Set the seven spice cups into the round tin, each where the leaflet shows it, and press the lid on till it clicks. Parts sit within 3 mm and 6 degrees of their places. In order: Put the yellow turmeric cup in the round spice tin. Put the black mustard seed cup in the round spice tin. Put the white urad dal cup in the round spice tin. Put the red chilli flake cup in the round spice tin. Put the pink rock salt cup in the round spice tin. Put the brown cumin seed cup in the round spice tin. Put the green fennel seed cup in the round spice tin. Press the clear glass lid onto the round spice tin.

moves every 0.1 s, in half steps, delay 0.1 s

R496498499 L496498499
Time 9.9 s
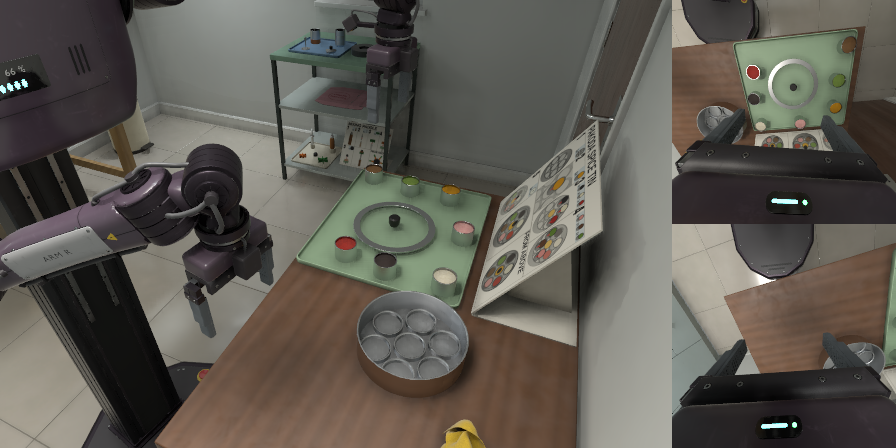C538 R463625359500600500557500582110e378602353 L525593458500600500557500582110e468503500

hold
Re505500485
R498500500e505500477
Re506500483
hold
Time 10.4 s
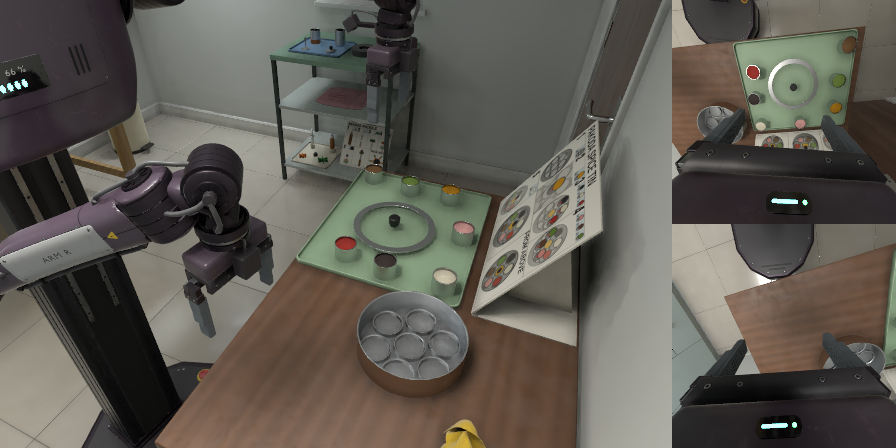C538 R463625359500600500557500582110e378602350 L525593458500600500557500582110e468503500

hold
hold
L496498501 B499501498
B497503489
B492507475
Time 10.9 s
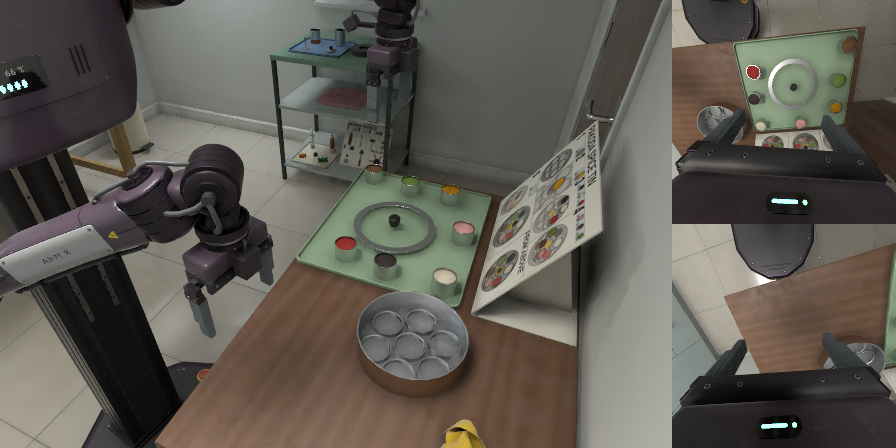C538 R462625359500600500557500582110e377602350 L525593457500600500557500582110e469503499

B488511461
B484515450
B482518440
B480520433
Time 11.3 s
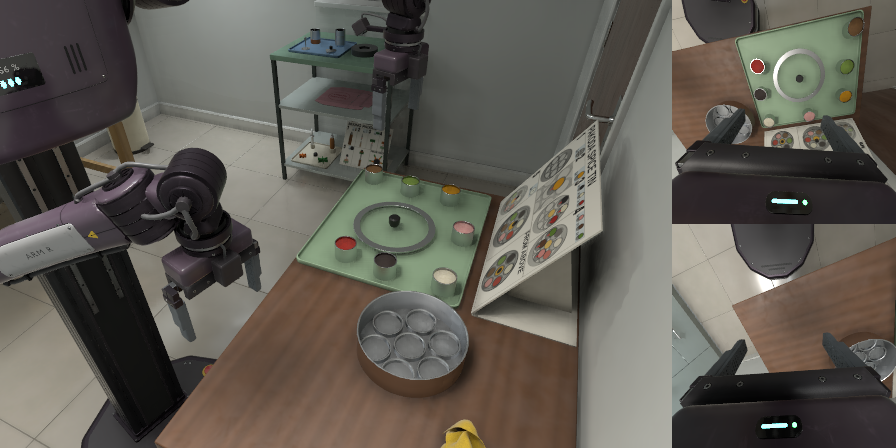C538 R456625357500600500566500575110e370602357 L529593448500600500566500575110e476503496

B479521429
B478521428
B479520430
B481518436
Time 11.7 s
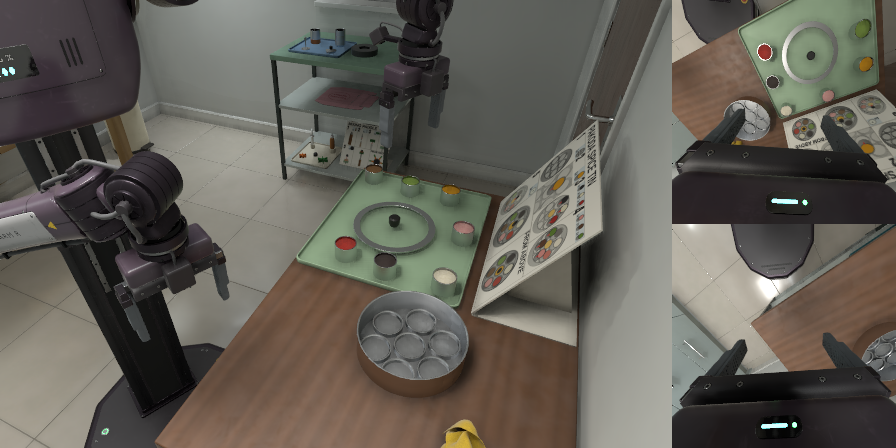C538 R440625355500600500582500557110e356602377 L533593426500600500582500557110e495503483

B484516445
B487513455
B490509468
B494505482
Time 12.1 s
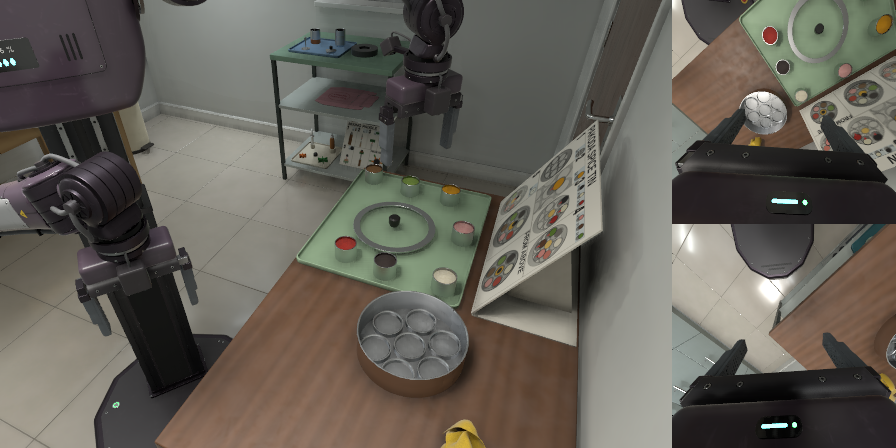C538 R430625356500600500590500544110e351602390 L532593411500600500590500544110e504503475

hold
hold
hold
hold
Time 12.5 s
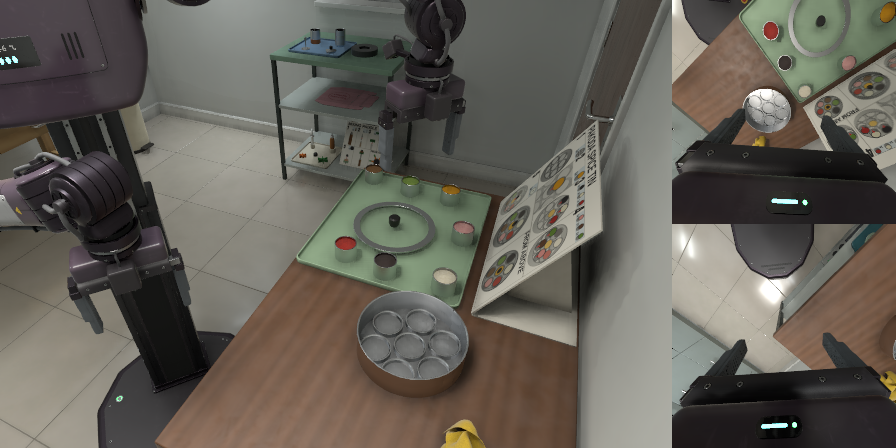C538 R429625356500600500591500542110e351602390 L532593409500600500591500542110e504503474

hold
hold
R498508502e504508499 L497506503e503512497
R496522499e504524499 L496522501e503528497
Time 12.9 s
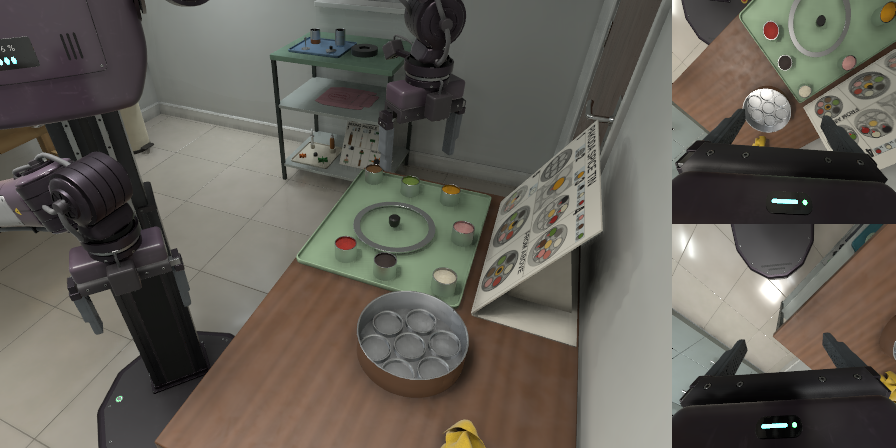C538 R429625356500600500591500542110e351602390 L532593409500600500591500542110e504503474

R496538499e502538498 L496538501e503542497
R498548502e502542498 L496548501e503548497
R498552502e500542500 L498552502e505550497
R498544502e502540500 L498542502e503546497
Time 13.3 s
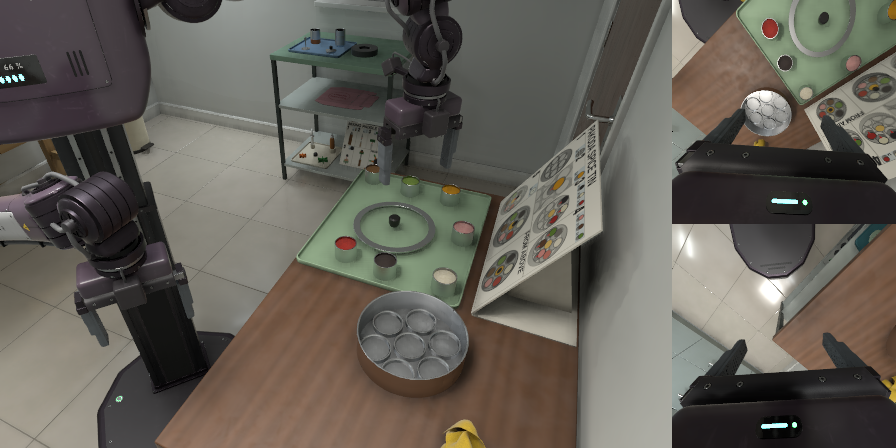C538 R429635356500600500591500542110e350611391 L532603409500600500591500542110e504514474

R498538502e504540499 L497536503e502542498
R498530502e507540497 L495528503e500538498
R496516501e507528495 L496514501e500526498
hold
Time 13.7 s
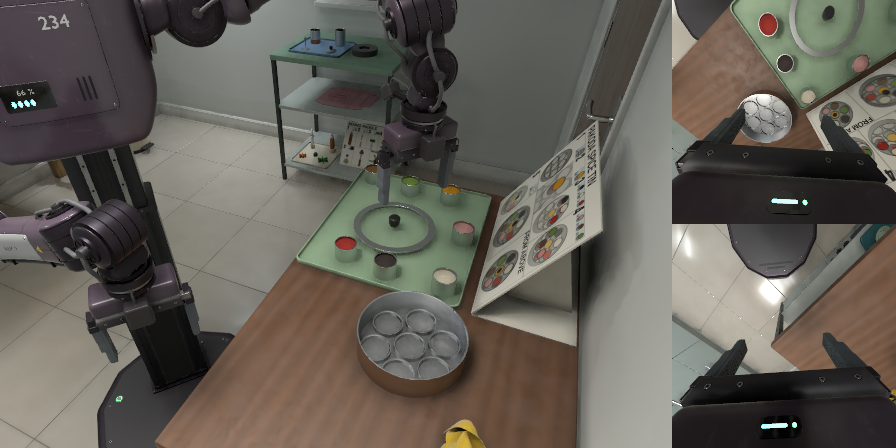C538 R429643356500600500591500542110e350619390 L532611409500600500591500542110e504521474

hold
hold
hold
L503504515500500500460e496490499
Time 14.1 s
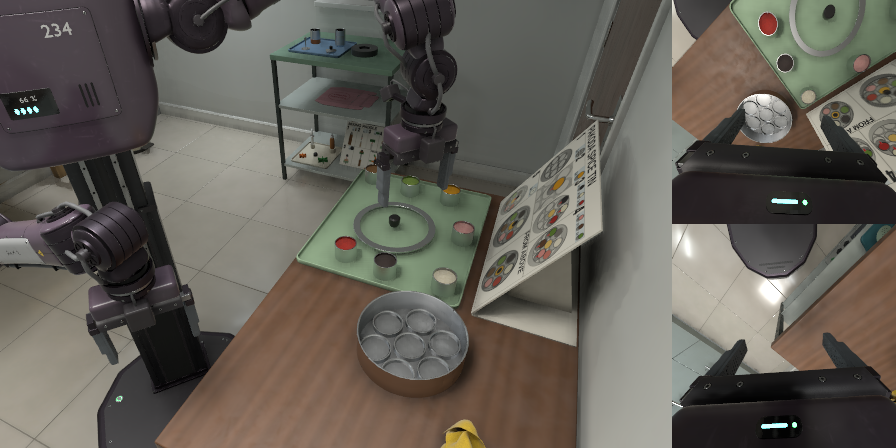C538 R428643356500600500591500542110e351619390 L532610409500600500591500542110e504521474

L510510531500498500460e487472503
L519516553500492500460e481472512
L527524573500486500500e479480520
L537528586500478498470
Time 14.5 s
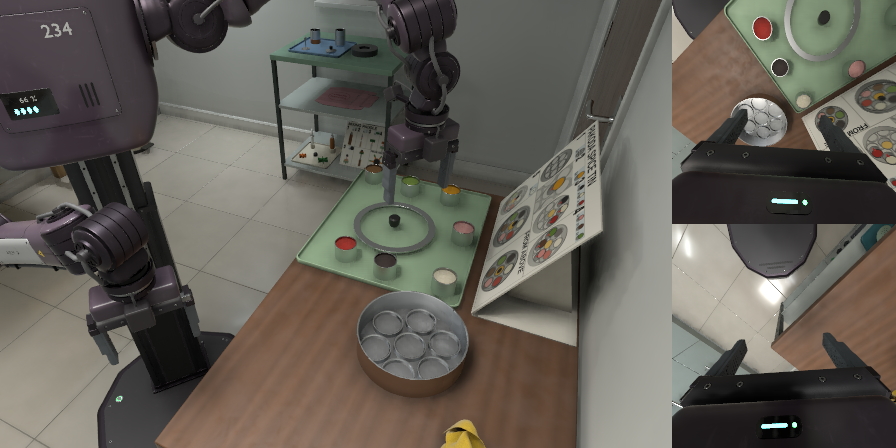C538 R428643356500600500591500542110e350619390 L535613415499600500590500544096e501516476

L544528593500470498500
L543530595500466500500
L541528595500466500500
L542528593500468498500
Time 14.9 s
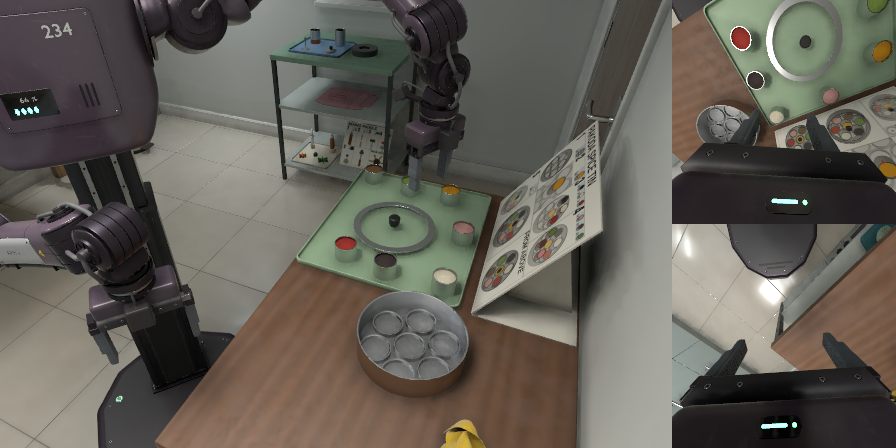C538 R428643356500600500591500542110e351620390 L546621437499600500576500565066e496514482

L542526593500468498500
L542528593500466500500
L542530591500466500500
L542530591500466498500
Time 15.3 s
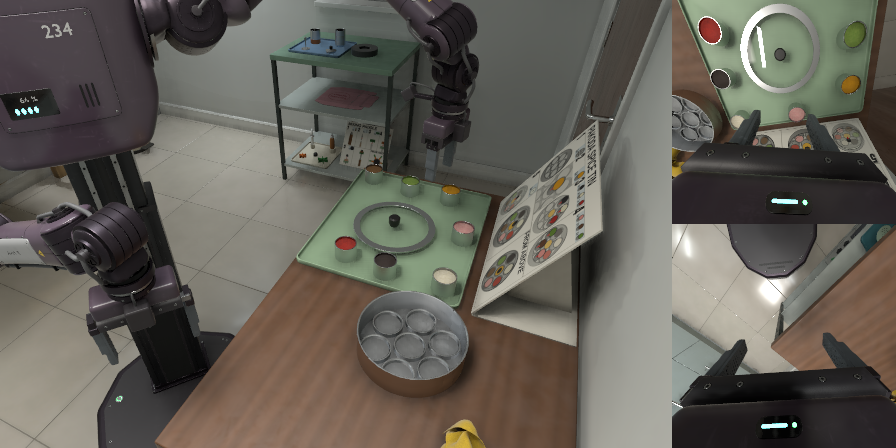C538 R428643356500600500591500542110e351620390 L556627458499600500557501582066e497517483

L542530591500466498500
L540534588500468498500
L539542584500468498500
L535552577500470500500
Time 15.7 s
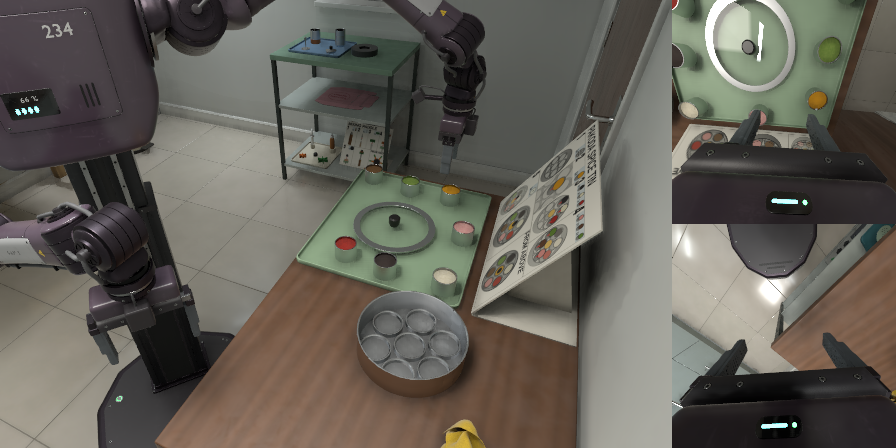C538 R428643356500600500591500542110e351620390 L565634475499600500537500593066e500523483

L530560570500476500500
L522562552500484498500
L511556533500492498500
L503540515
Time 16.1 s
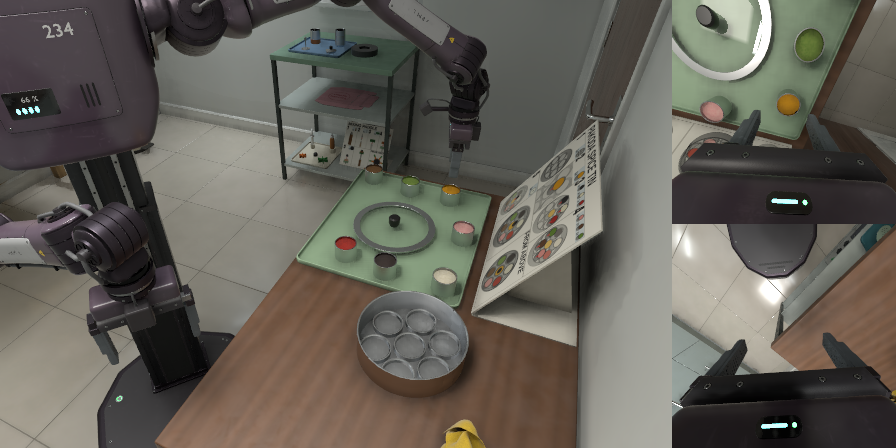C538 R429643356500600500591500542110e351620390 L572649491499600499519501598066e506539479

L499524504
L498512502
hold
hold
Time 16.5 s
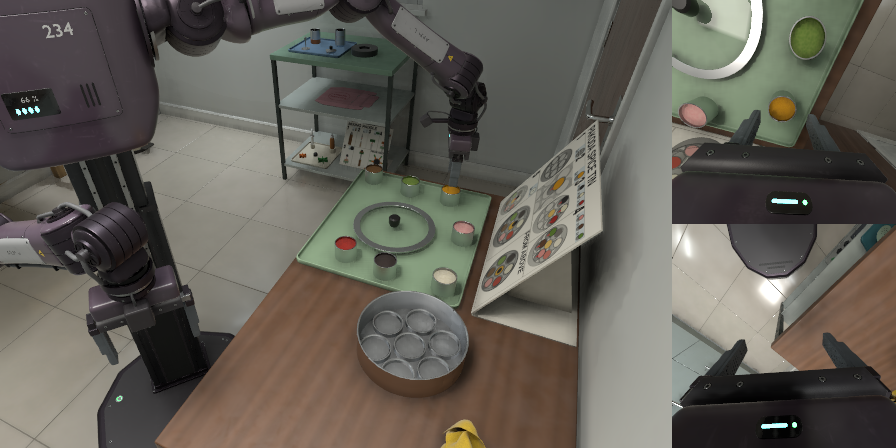C538 R428643356500600500591500542110e350620390 L573654492499600500519500598066e507542478

hold
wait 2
L494496501
hold
L496496501
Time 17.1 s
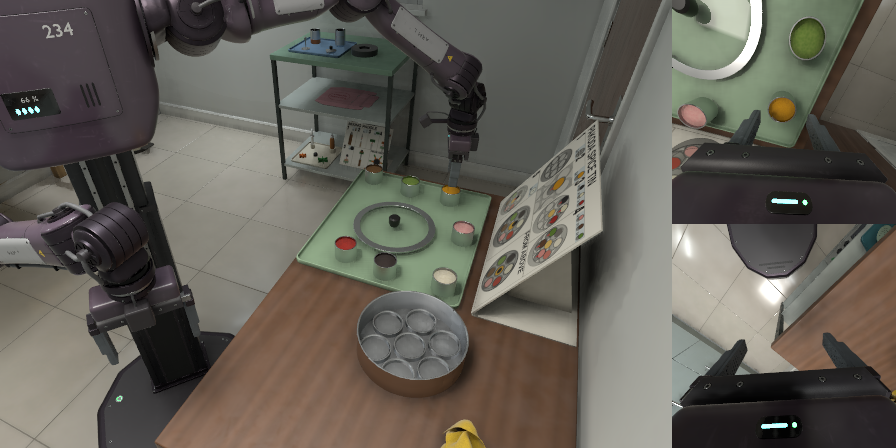C538 R428643356500600500591500542110e350620390 L573654492500600500519500598066e506542478

hold
hold
L496508499
L496520499
L498532502
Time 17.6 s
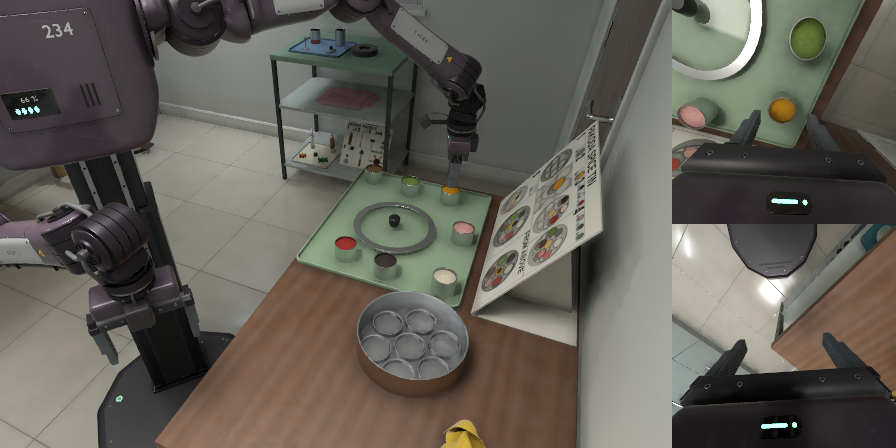C538 R428643356500600500591500542110e351620390 L573656492499600500519500598066e507543478

L498540502
L498538500
L500530500500500498492
L498522500
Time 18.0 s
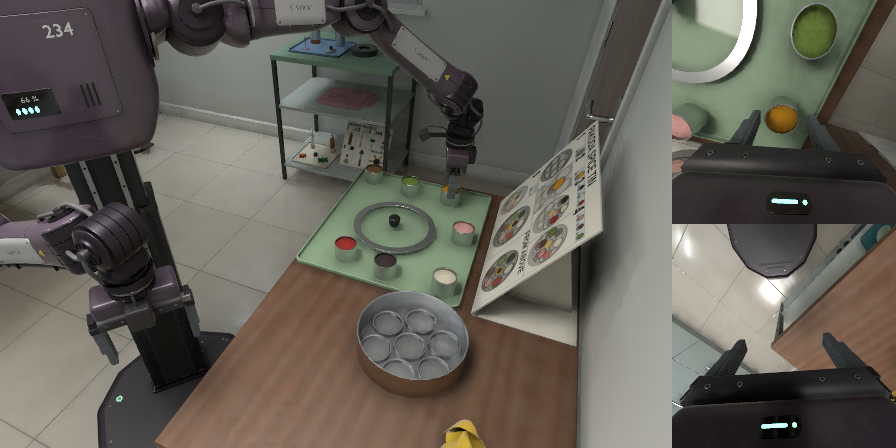C538 R429643356500600500591500542110e351620390 L573665492500600500519500598066e508550475

L496514501500500500476
L494506501
L496500501
hold
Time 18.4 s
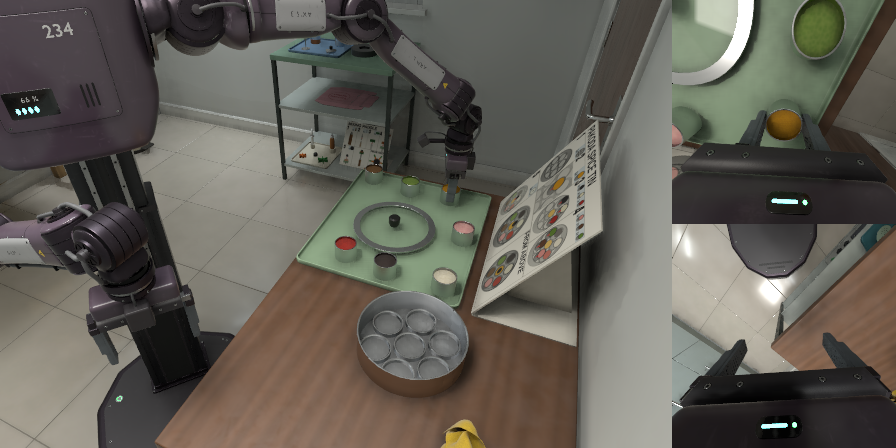C538 R428643356500600500591500542110e350620390 L573667492500600500519500598049e508552474

hold
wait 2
L496484499
L496466499
L498438500
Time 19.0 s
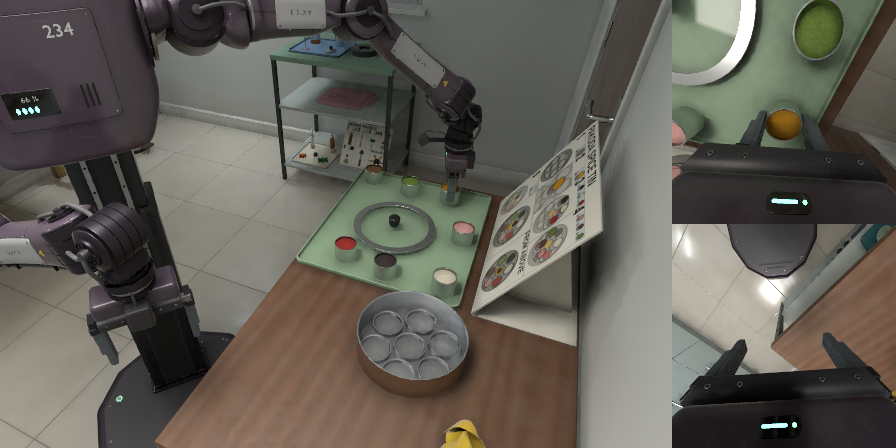C538 R429643356500600500591500542110e351620390 L573664492500600500519500598049e508549475

L491420492500498500500
L481422465
L469440432500496500500
L463464412500492500500
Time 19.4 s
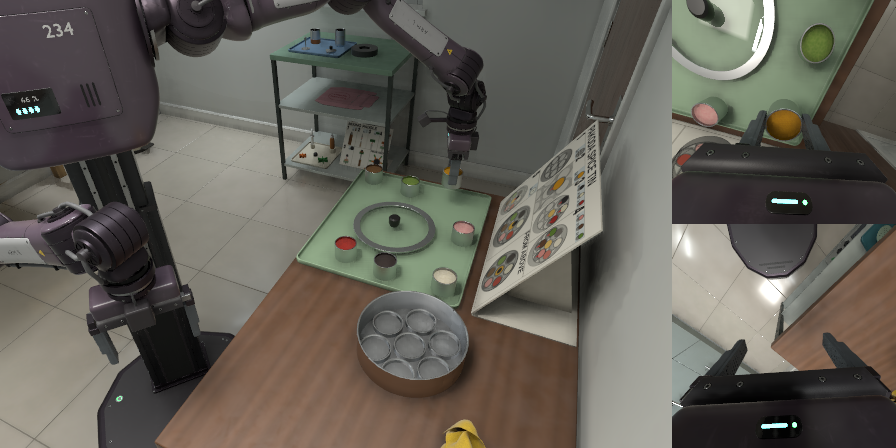C538 R428643356500600500591500542110e350620390 L570649484500600500517500599049e504535481

L464484402500492502500
L467496397500492502500
L469500395500492500500
L467502397500492500500
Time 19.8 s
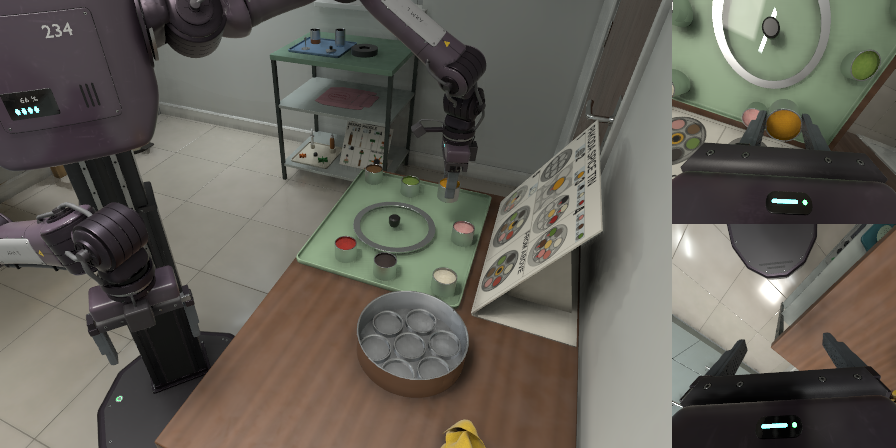C538 R428643356500600500591500542110e351620390 L563647464500600500511500599049e503533482

L464502400498490500500
L460500401498490500500
L456498399500492500500
L460496401500492500500
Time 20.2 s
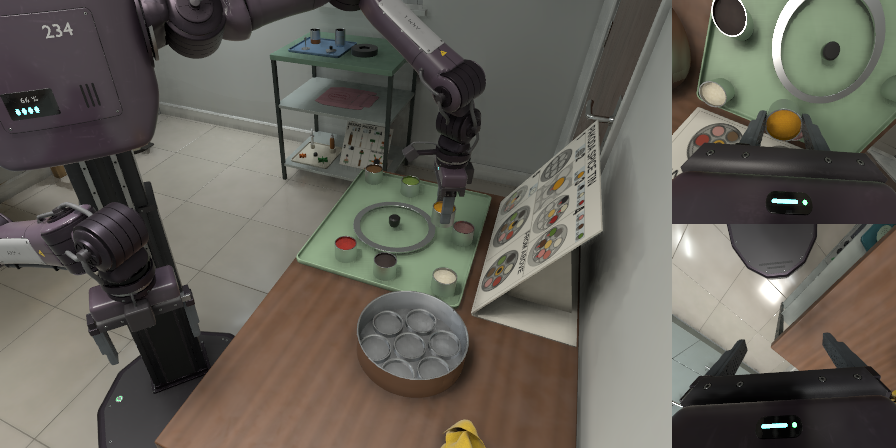C538 R428643356500600500591500542110e350620390 L554648439500600500503500600049e506538479

L463498404500492500500
L462498402500492500500
L458500399500490500500
L461500398500490500500
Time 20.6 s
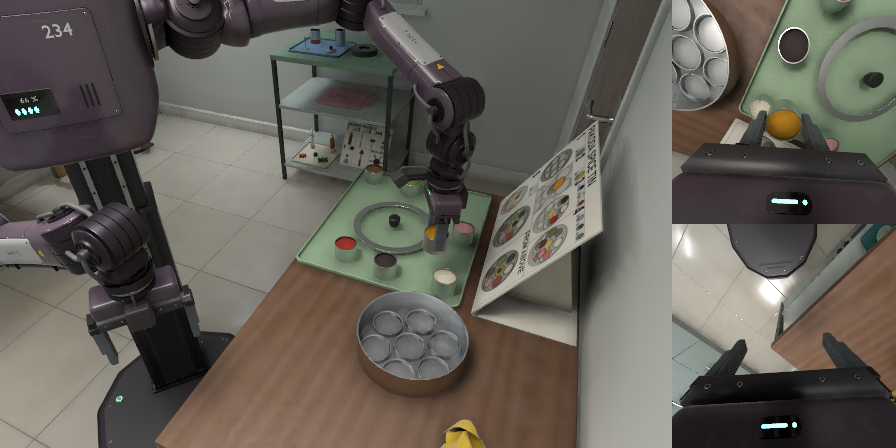C538 R428643356500600500591500542110e351620390 L546648417500600500496500600049e509547472

L461500398500492500500
L462500398498492500500
L466500401498492500500
L466498403500492500500
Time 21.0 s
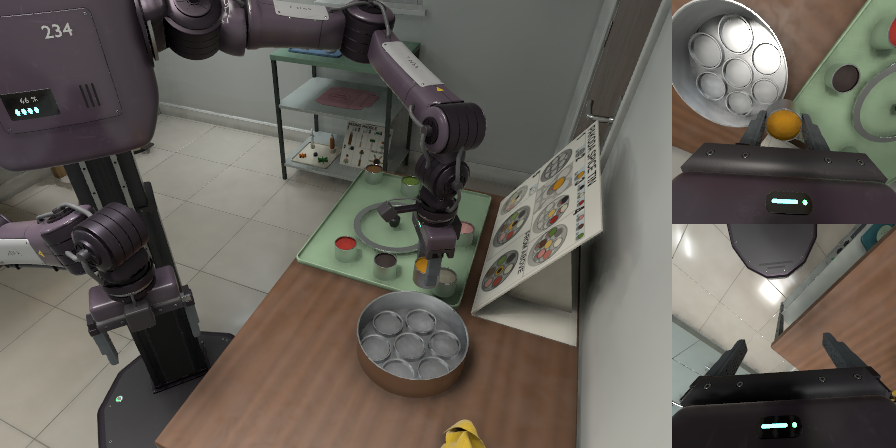C538 R428643356500600500591500542110e350620390 L540648397500600500490500600049e512556463

L464498409500494500500
L469502424
L475506444
L483508466
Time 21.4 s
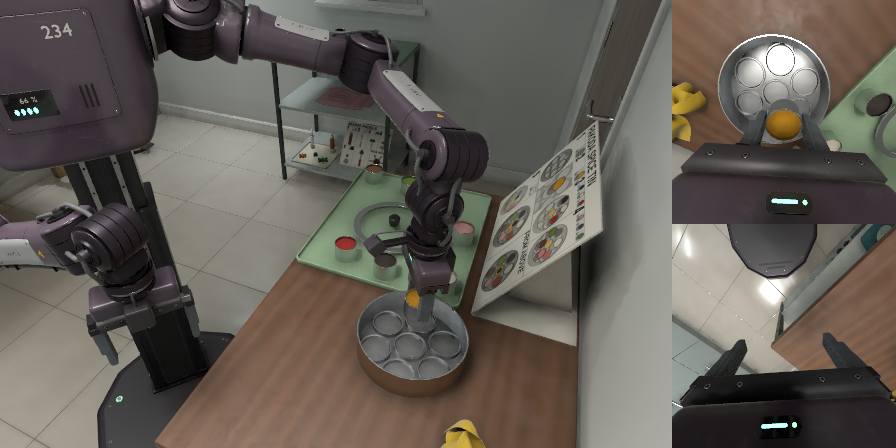C538 R428643356500600500591500542110e350620390 L532649377500600500487500599049e512566445

L489510485
L493504494
L496500499
hold
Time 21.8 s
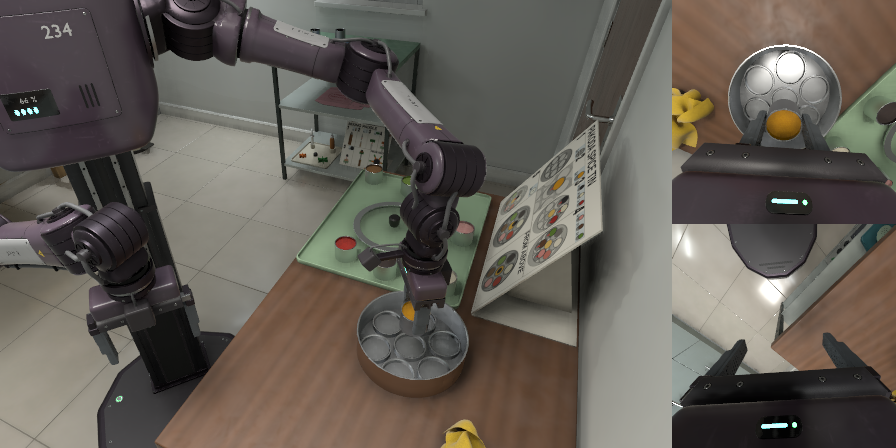C538 R428643356500600500591500542110e350620390 L531651374500600500487500599049e511567443

hold
L497508503
L497520503
L499536504
L501548506
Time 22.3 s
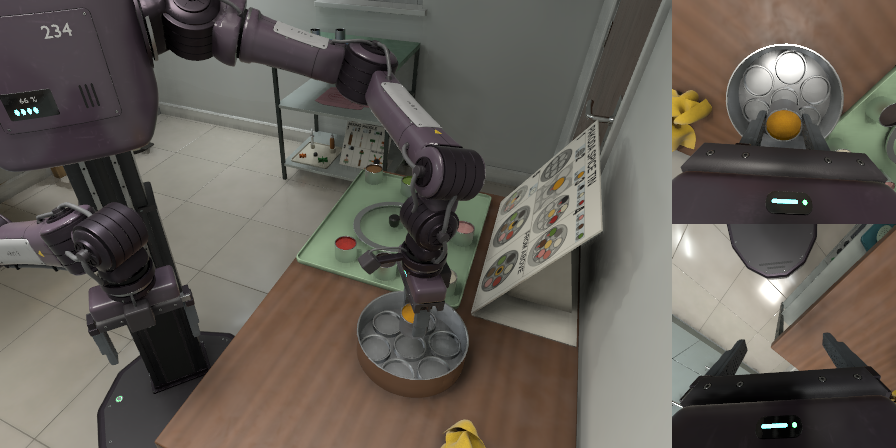C538 R428643356500600500591500542110e350620390 L531654374499600500487500599049e511569443

L499546504
L496538501e497508487
L496528499e497506487
L496518499
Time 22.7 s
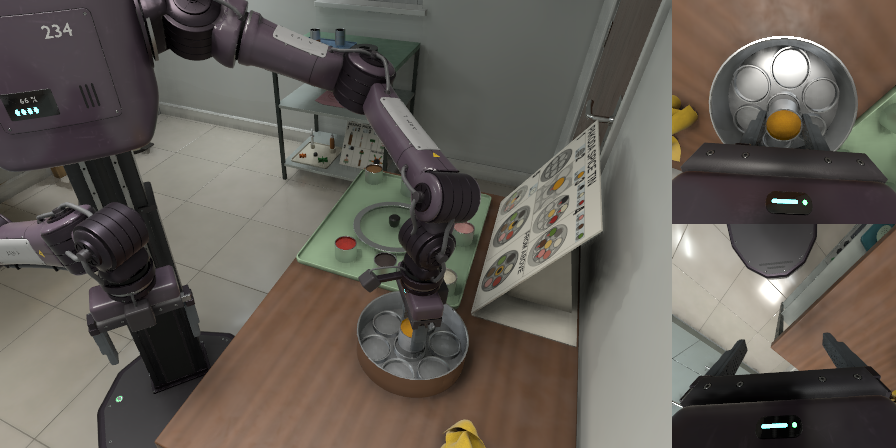C538 R429643356500600500591500542110e350619390 L532665375499600500487500599049e510571441

L495514503
L498512502
L498506502
hold
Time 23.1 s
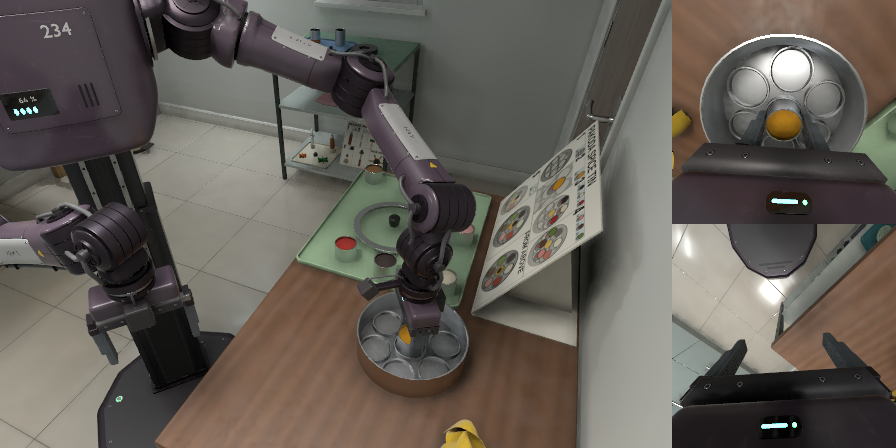C538 R428643356500600500591500542110e350619390 L531667375500600500487500599049e509572441

hold
L498502502500500500514
L497498503500500500507
hold
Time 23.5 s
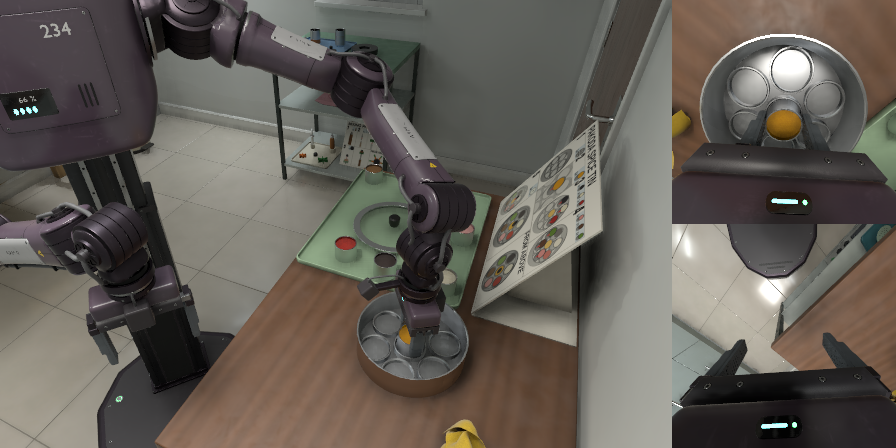C538 R428643356500600500591500542110e350619390 L531667375499600500487500599049e510572441

R498498502
hold
hold
hold
hold
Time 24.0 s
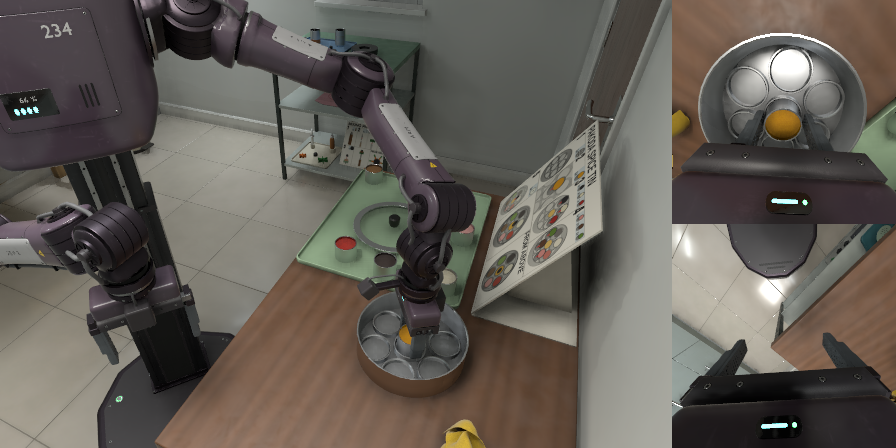C538 R429643356500600500591500542110e350619390 L531667375499600500487500599056e510572441

L496484499
L496468499
L498444502
L497428512500500500510
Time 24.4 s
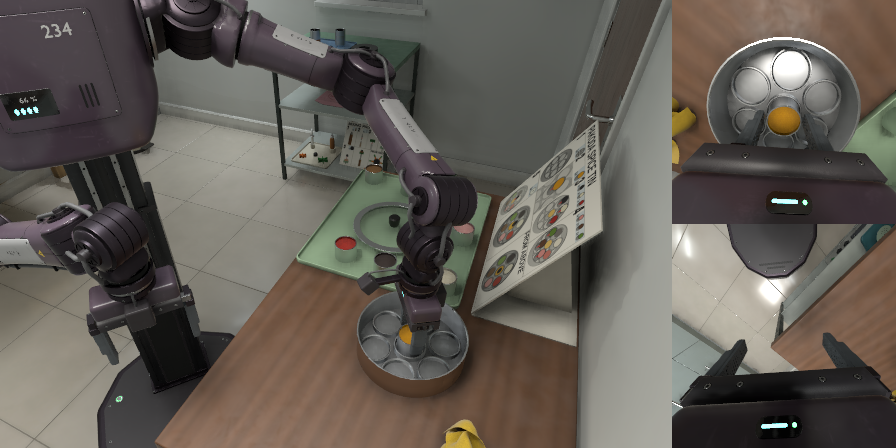C538 R429643356500600500591500542110e350619390 L531661375500600500487500599056e510570442

L491434541500502500500
L485452572502504500500
L482472594502506500500
L481486600500506500500
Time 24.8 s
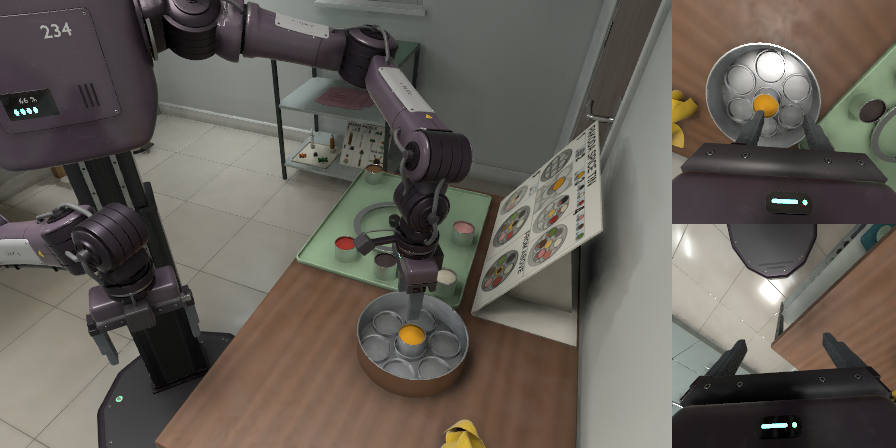C538 R428643356500600500591500542110e350619390 L529650389500600500490500599063e512561457

L480498602500506500500
L478502602500506500500
L481502598500508500500
L484502593500506502500
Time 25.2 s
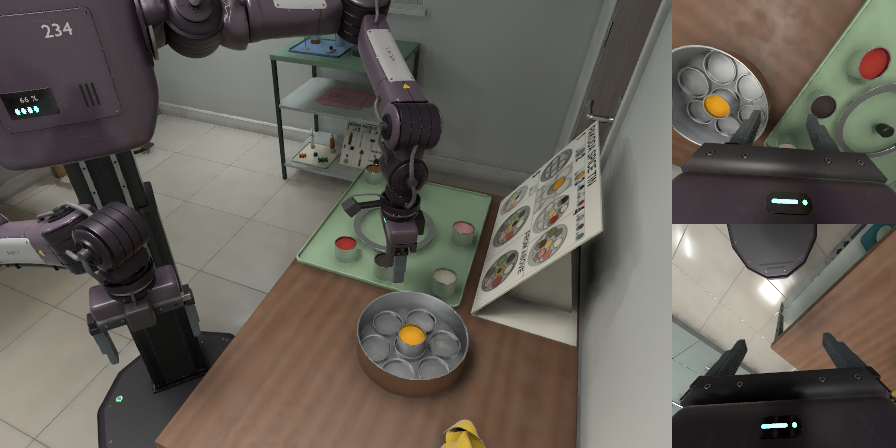C538 R428643356500600500591500542110e351619390 L525650411500600500495500600066e509545474

L486506577500504502500
L488510557
L492512537
L497512522
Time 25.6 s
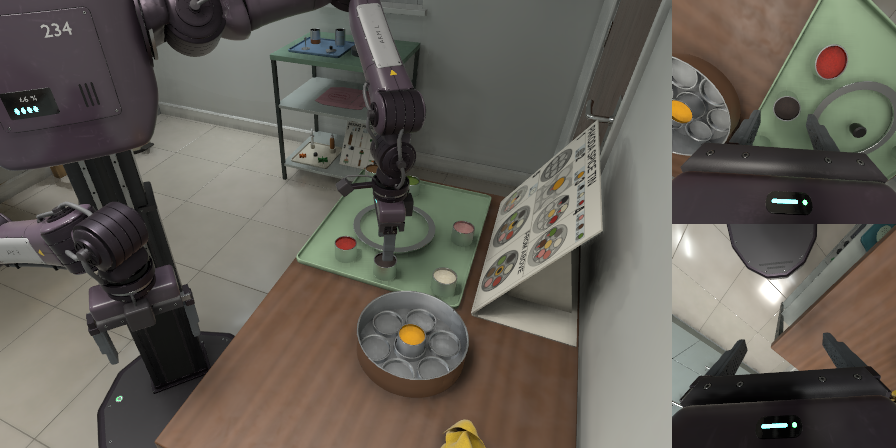C538 R428643356500600500591500542110e351619390 L523653424500600500497500600066e506536479

L498506510
hold
hold
L496508501
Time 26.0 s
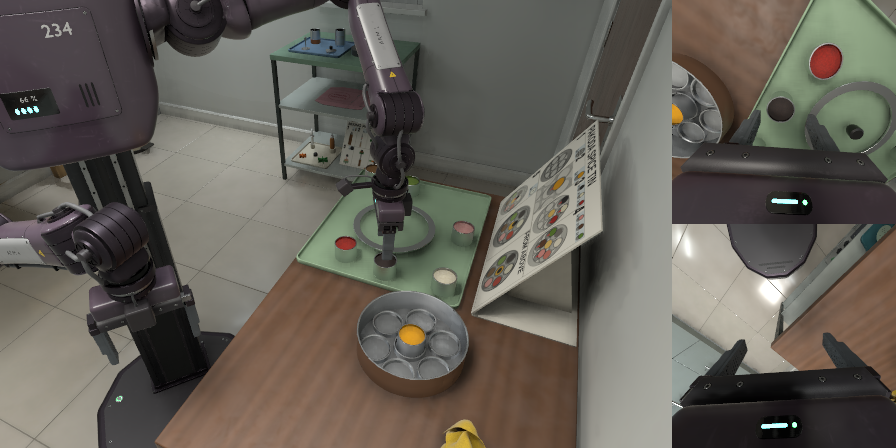C538 R429643356500600500591500542110e351619390 L523654425499600500497500600066e505535479

L498520502
L500534500
L502542498
L502540498
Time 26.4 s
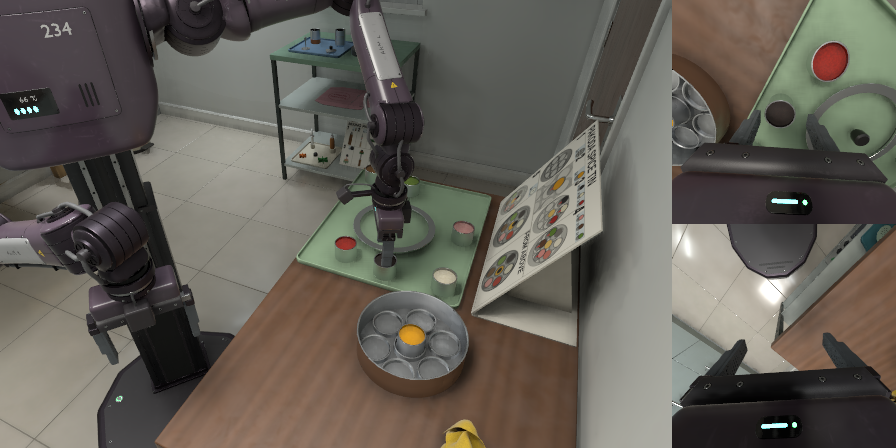C538 R428643356500600500591500542110e351619390 L524661425499600500497500600066e507540477

L500534500500500498492
L496524501
L496514501500500500477
L496508501
